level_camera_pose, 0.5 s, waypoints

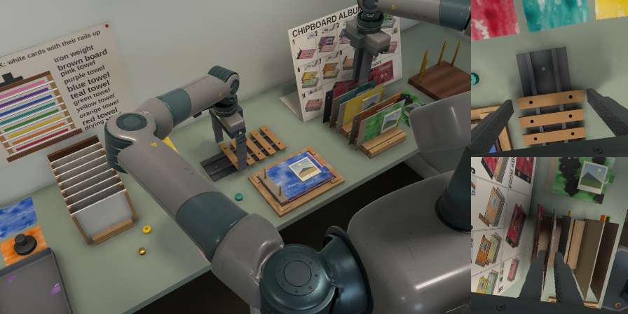R 314 804 1043, 0 100 -1, 51 0 -86, 16. L -79 930 886, 0 100 0, -51 0 86, 128. Camera 966, -5 73 68, 100 7 0
R579701511500600499551500414016 L480732472500600500449500586128

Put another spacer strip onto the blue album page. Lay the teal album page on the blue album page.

R583711513500600500551500414016 L480736472500600500450500587128
